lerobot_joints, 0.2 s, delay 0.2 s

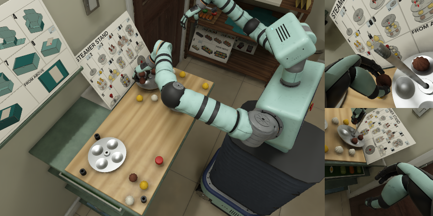R joints 78 50 -20 76 111 -110 21, 643 -228 1027, 0 0 -100, 71 71 0, 45, tips 12 11 105, 20 68 105, 5 68 106. L joints 112 47 -92 79 104 -105 135, 657 172 947, 0 0 -100, -70 -71 0, 27, tips 12 -20 104, 21 -58 105, 5 -60 105. Torso joints 168. Base. Camera 126 767 1795, 33 -49 -81, -81 -58 1
{"right_j1.pos": 78.3, "right_j2.pos": 50.4, "right_j3.pos": -19.9, "right_j4.pos": 75.6, "right_j5.pos": 111.0, "right_j6.pos": -109.9, "right_j7.pos": 21.4, "right_grip.pos": 55, "right_thumb_x.pos": 12.5, "right_thumb_y.pos": 10.8, "right_thumb_z.pos": 104.9, "right_index_x.pos": 20.4, "right_index_y.pos": 67.7, "right_index_z.pos": 105.3, "right_middle_x.pos": 5.3, "right_middle_y.pos": 68.2, "right_middle_z.pos": 105.7, "left_j1.pos": 111.6, "left_j2.pos": 46.7, "left_j3.pos": -92.5, "left_j4.pos": 78.7, "left_j5.pos": 103.8, "left_j6.pos": -104.8, "left_j7.pos": 135.2, "left_grip.pos": 33, "left_thumb_x.pos": 12.1, "left_thumb_y.pos": -20.1, "left_thumb_z.pos": 104.3, "left_index_x.pos": 20.5, "left_index_y.pos": -58.3, "left_index_z.pos": 105.4, "left_middle_x.pos": 5.5, "left_middle_y.pos": -60.3, "left_middle_z.pos": 105.3, "t1.pos": 167.6, "forward.pos": 0.0, "left.pos": 0.0, "turn_left.pos": 0.0}

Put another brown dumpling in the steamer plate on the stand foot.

{"right_j1.pos": 78.2, "right_j2.pos": 50.4, "right_j3.pos": -19.9, "right_j4.pos": 75.7, "right_j5.pos": 111.0, "right_j6.pos": -109.8, "right_j7.pos": 21.4, "right_grip.pos": 56, "right_thumb_x.pos": 12.6, "right_thumb_y.pos": 10.9, "right_thumb_z.pos": 104.9, "right_index_x.pos": 20.3, "right_index_y.pos": 67.9, "right_index_z.pos": 105.3, "right_middle_x.pos": 5.3, "right_middle_y.pos": 68.3, "right_middle_z.pos": 105.6, "left_j1.pos": 110.9, "left_j2.pos": 42.3, "left_j3.pos": -92.9, "left_j4.pos": 76.3, "left_j5.pos": 103.2, "left_j6.pos": -104.5, "left_j7.pos": 137.3, "left_grip.pos": 15, "left_thumb_x.pos": 14.1, "left_thumb_y.pos": -30.1, "left_thumb_z.pos": 102.3, "left_index_x.pos": 19.7, "left_index_y.pos": -53.6, "left_index_z.pos": 104.3, "left_middle_x.pos": 5.3, "left_middle_y.pos": -54.5, "left_middle_z.pos": 103.8, "t1.pos": 167.7, "forward.pos": 0.2, "left.pos": 0.0, "turn_left.pos": 0.0}
